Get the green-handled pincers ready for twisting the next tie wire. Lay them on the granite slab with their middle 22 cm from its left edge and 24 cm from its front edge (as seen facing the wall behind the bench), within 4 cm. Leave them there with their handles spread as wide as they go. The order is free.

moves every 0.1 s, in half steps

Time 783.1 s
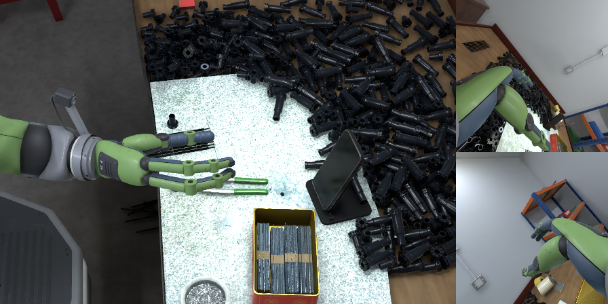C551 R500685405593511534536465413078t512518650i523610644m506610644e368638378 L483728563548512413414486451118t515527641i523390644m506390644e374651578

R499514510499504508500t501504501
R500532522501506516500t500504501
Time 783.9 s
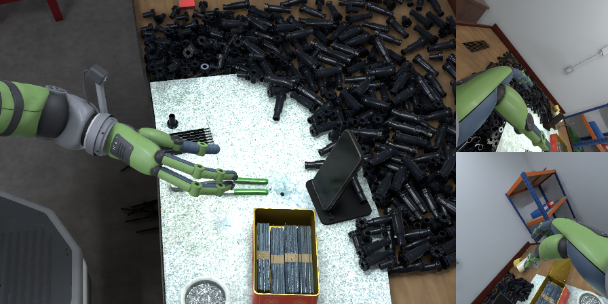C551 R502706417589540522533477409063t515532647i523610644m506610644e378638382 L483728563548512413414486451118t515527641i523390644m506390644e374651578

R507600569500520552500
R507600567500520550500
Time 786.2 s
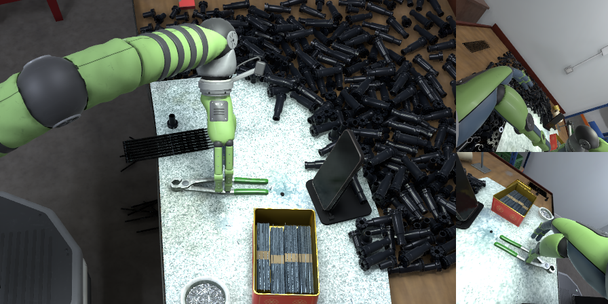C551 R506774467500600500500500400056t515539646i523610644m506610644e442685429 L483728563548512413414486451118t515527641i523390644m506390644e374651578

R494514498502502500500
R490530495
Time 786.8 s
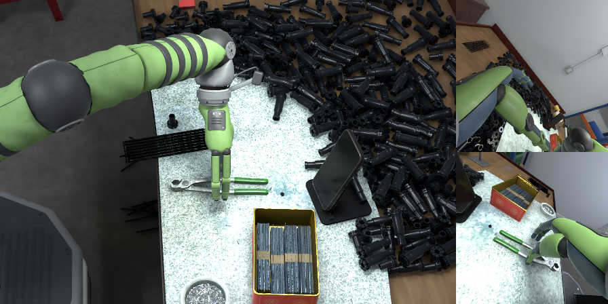C551 R505780467500600500499500400056t515539646i523610644m506610644e444687429 L483728563548512413414486451118t515527641i523390644m506390644e374651578

R498504498
hold
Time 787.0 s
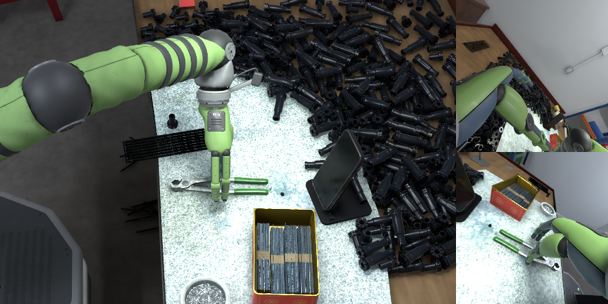C551 R505780467500600500499500400056t515539646i523610644m506610644e444687429 L483728563548512413414486451118t515527641i523390644m506390644e374651578

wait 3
R498502498
R498508498
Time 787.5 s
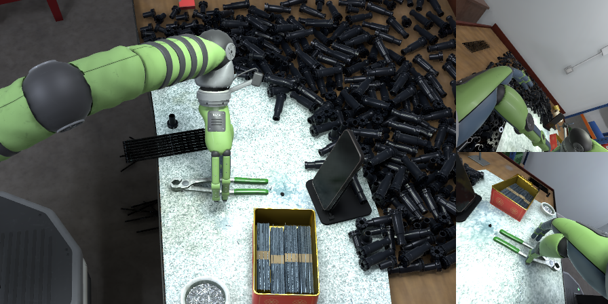C551 R505781467500600500499500400056t515539646i523610644m506610644e444687429 L483728563548512413414486451118t515527641i523390644m506390644e374651578

R498512498
R498514498
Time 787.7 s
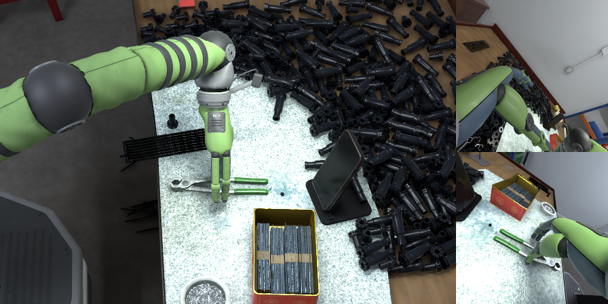C551 R505781467500600500499500400056t515539646i523610644m506610644e444687429 L483728563548512413414486451118t515527641i523390644m506390644e374651578

R498514498
R498516498
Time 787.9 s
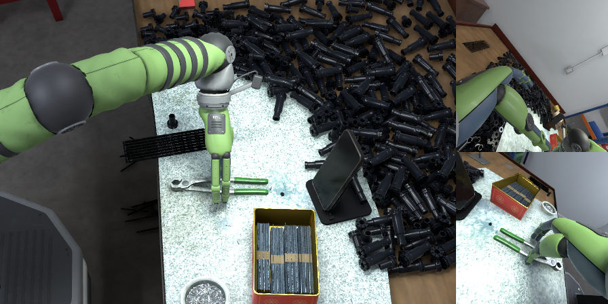C551 R505783467500600500499500400056t515539646i523610644m506610644e444688429 L483728563548512413414486451118t515527641i523390644m506390644e374651578

R498516498
R498516498
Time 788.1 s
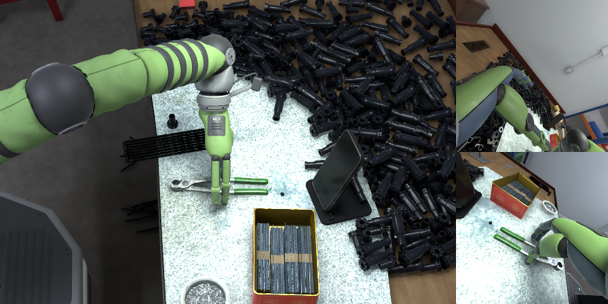C551 R505784466500600500499500400056t515539646i523610644m506610644e445689429 L483728563548512413414486451118t515527641i523390644m506390644e374651578

R498514498
R498498498
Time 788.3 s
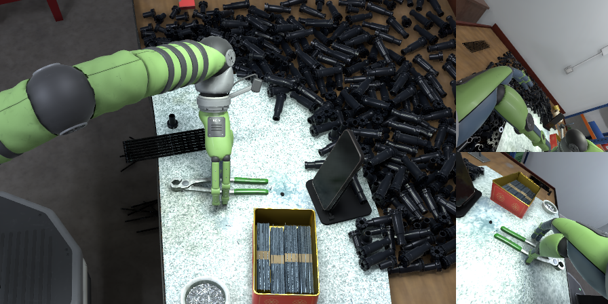C551 R505784466500600500499500400056t515539646i523610644m506610643e445689429 L483728563548512413414486451118t515527641i523390644m506390644e374651578

Rt501499501
Rm500500501
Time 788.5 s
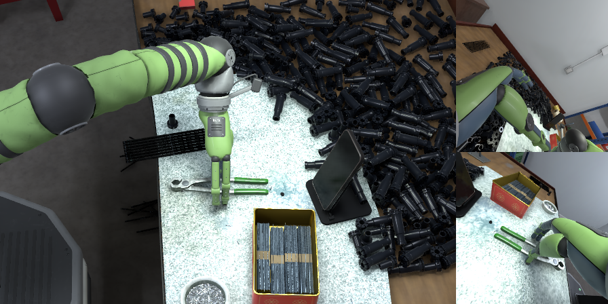C551 R505784466500600500499500400056t515539646i523610644m506611644e445689429 L483728563548512413414486451118t515527641i523390644m506390644e374651578

hold
Rt501501501
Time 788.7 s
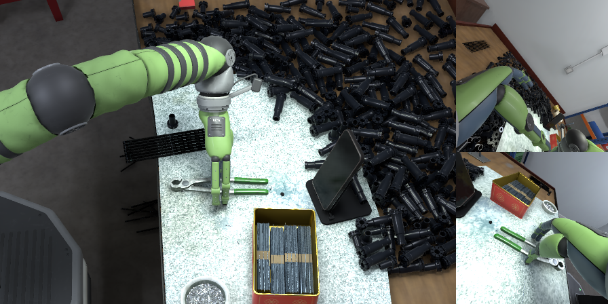C551 R505784466500600500499500400057t516539646i523610644m506611644e445689429 L483728563548512413414486451118t515527641i523390644m506390644e374651578

Rt501504500
Rt501505499i500497500m500497499
Rt500500499i500485502m500480500
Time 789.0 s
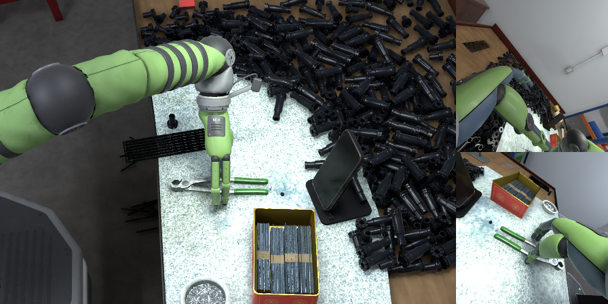C551 R505784467500600500499500400054t516541646i523610644m506610644e445689429 L483728563548512413414486451118t515527641i523390644m506390644e374651578

Ri502480502
Rt502515498i503480502m501483501
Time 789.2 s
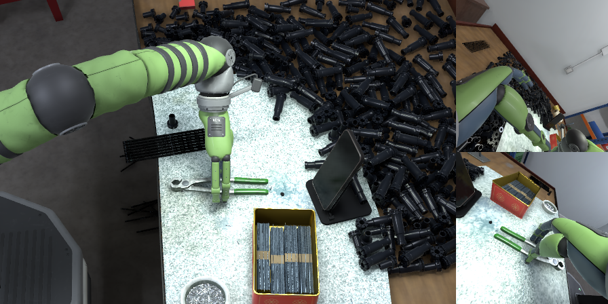C551 R505784466500600500499500400045t516541646i523602645m506599644e445689429 L483728563548512413414486451118t515527641i523390644m506390644e374651578

Rt505533492i504480500m501485500
Ri503480499m501485500
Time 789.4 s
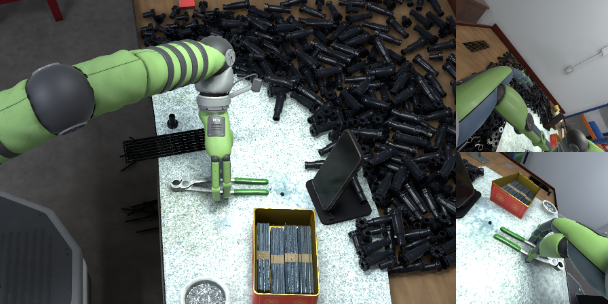C551 R505784466500600500499500400035t517543646i526593646m507592645e445689429 L483728563548512413414486451118t515527641i523390644m506390644e374651578

Ri503480499m500484499
Rt503528493
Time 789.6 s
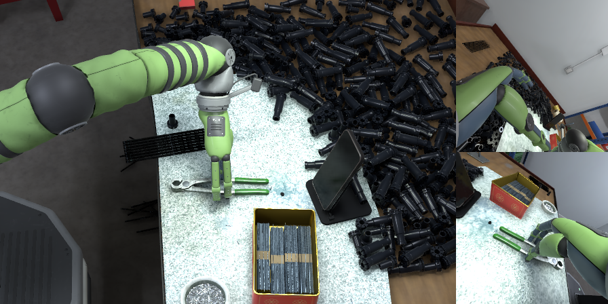C551 R505784466500600500498500400033t518544646i529592646m508592645e445689429 L483728563548512413414486451118t515527641i523390644m506390644e374651578

Rt501529493
Rt501529492i498481499
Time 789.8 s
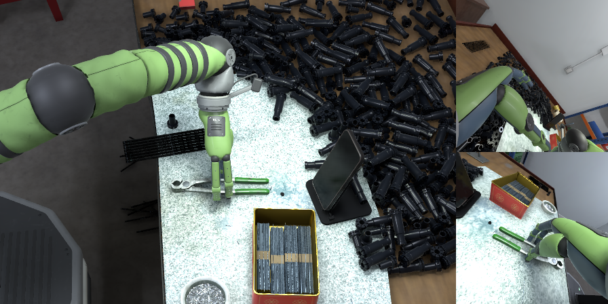C551 R505784466500600500498500400032t517544647i531591646m508592645e445689429 L483728563548512413414486451118t515527641i523390644m506390644e374651578

hold
hold
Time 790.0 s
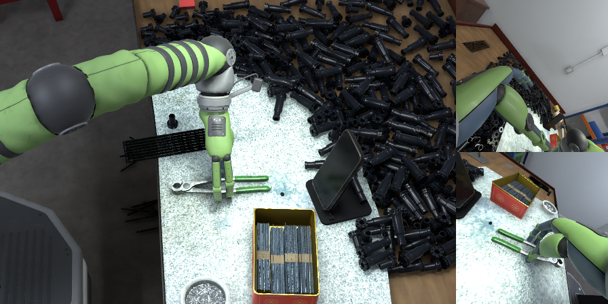C551 R505784466500600500498500400032t515544646i531590646m508592646e445689429 L483728563548512413414486451118t515527641i523390644m506390644e374651578

hold
hold
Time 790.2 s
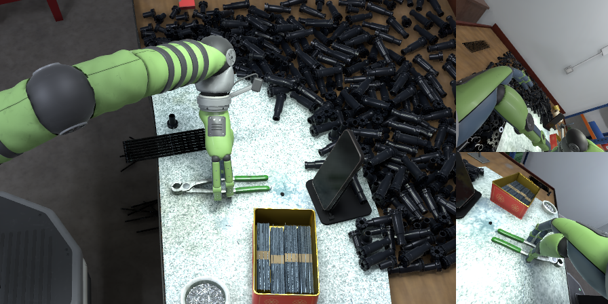C551 R505784466500600500498500400032t515544646i531590646m508592646e445689429 L483728563548512413414486451118t515527641i523390644m506390644e374651578

R498482500502498500500
R500460502502496500500
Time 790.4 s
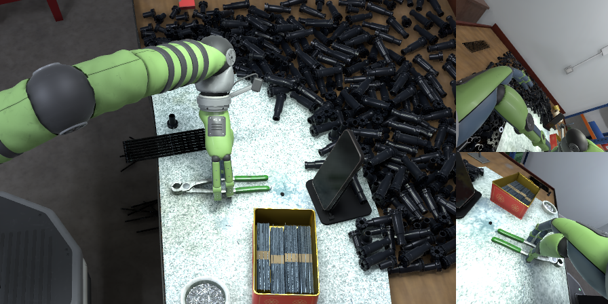C551 R505784466500600500499500400032t515544646i531590646m508592646e445689429 L483728563548512413414486451118t515527641i523390644m506390644e374651578

R507438511502486500500
R515426519500474500500
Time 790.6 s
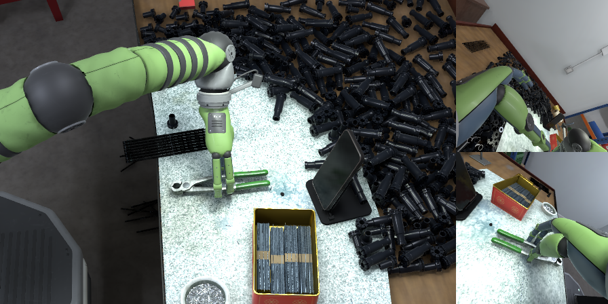C551 R505780467500600500500500400032t514544646i531590646m508592646e444687429 L483728563548512413414486451118t515527641i523390644m506390644e374651578

R520428526500464500500
R522434528500458500500
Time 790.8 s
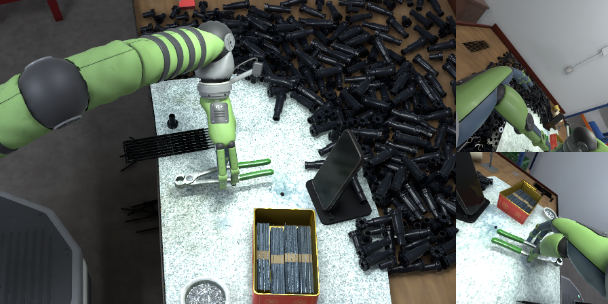C551 R506776468500600500506500400032t514544646i531590646m508593646e442685429 L483728563548512413414486451118t515527641i523390644m506390644e374651578

R518452525500454500500
R517468519500454498500
